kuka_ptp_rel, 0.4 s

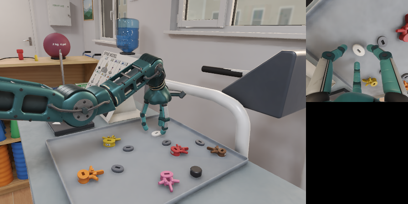R joints -10 63 51 13 -76 161, 707 140 903, 1 0 -100, -86 -51 0, 60, tips 0 -39 160, 33 19 159, -33 19 159. Torso joints 546. Base. Camera 272 -439 1231, 55 77 -31, 82 -57 4

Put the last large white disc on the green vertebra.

GRIP(147.8)
SET_thumb({thumb_x 0.0, thumb_y -21.0, thumb_z -4.9})
SET_index({index_x 13.9, index_y 8.7, index_z -3.9})
SET_middle({middle_x -15.7, middle_y 9.2, middle_z -4.1})
